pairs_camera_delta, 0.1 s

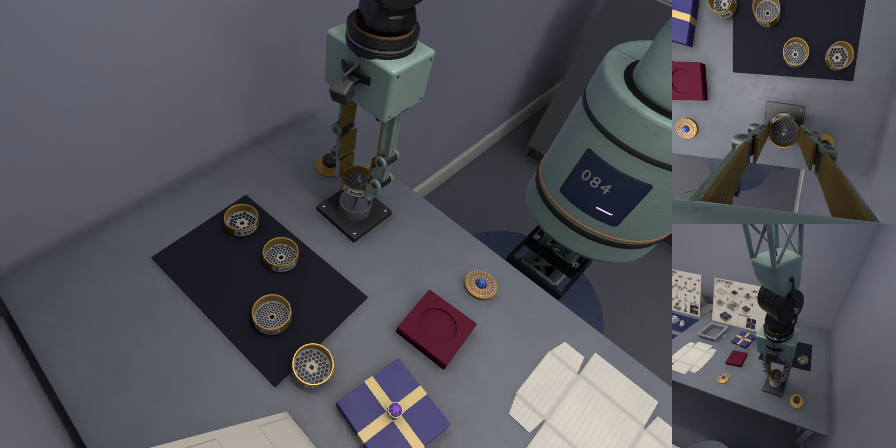R 39 -84 752, -7 61 79, -68 -61 41, 57. Camera 1422, 7 -61 -79

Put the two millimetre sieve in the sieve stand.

position x=+0 y=+3 z=+4 grip=-8
